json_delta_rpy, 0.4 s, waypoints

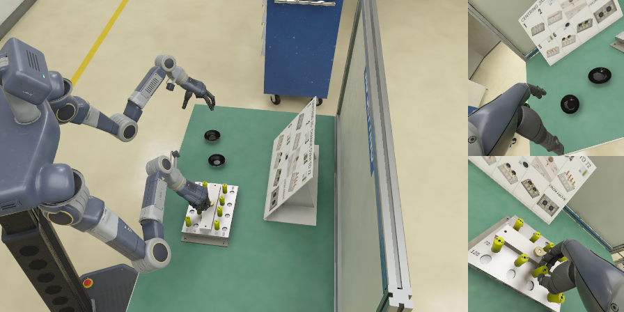R 460 -52 71, 0 0 -100, 90 -44 0, 11, tips 15 32 124, 24 60 126, 6 58 126, -10 42 57, -22 41 52. L 580 391 151, 0 0 -100, -94 34 0, 96, tips 15 12 123, 23 -106 124, 6 -106 125, -10 -40 66, -21 -39 60. Base. Camera 292 -1068 1394, 20 66 -72, 95 -31 -2

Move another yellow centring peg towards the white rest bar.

{"right": {"position": {"x": 0.0, "y": 0.7, "z": -5.4}, "grip": 0.00, "thumb": {"thumb_x": 0.8, "thumb_y": 7.7, "thumb_z": -2.2}, "index": {"index_x": -1.0, "index_y": -4.8, "index_z": -1.4}, "middle": {"middle_x": -0.1, "middle_y": -3.7, "middle_z": -1.4}, "ring": {"ring_x": -0.1, "ring_y": 0.2, "ring_z": -0.2}, "little": {"little_x": 0.3, "little_y": 0.0, "little_z": 0.0}}, "left": {"position": {"x": 0.1, "y": 0.1, "z": -0.1}, "thumb": {"thumb_x": 0.0, "thumb_y": -0.3, "thumb_z": 0.1}, "index": {"index_x": -0.6, "index_y": -0.1, "index_z": 0.0}, "middle": {"middle_x": -0.5, "middle_y": 0.0, "middle_z": 0.0}, "ring": {"ring_x": -0.1, "ring_y": -0.1, "ring_z": -0.2}, "little": {"little_x": -0.5, "little_y": -0.2, "little_z": 0.6}}, "base": {"forward": 0.1, "left": 0.0, "turn_left": 0.0}}
